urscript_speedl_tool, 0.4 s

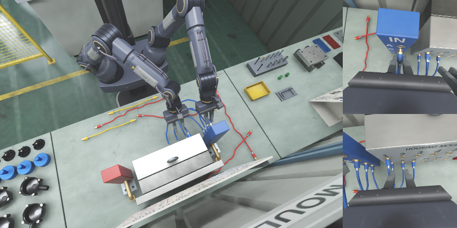R 48 826 265, 19 87 -46, -92 0 -39, 26. L 196 807 304, 19 87 -46, -92 0 -39, 15. Base. Camera 1019, 1 92 38, 100 -1 0

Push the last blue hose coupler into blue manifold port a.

speedl(in_tool([-0.001, 0.000, -0.001, 0.00, 0.00, 0.00]), a=5) # right
rq_move(194) # right
speedl(in_tool([0.030, 0.001, 0.016, 0.00, 0.00, 0.00]), a=5) # left
rq_move(255) # left
set_base([0.000, 0.000, 0.000])
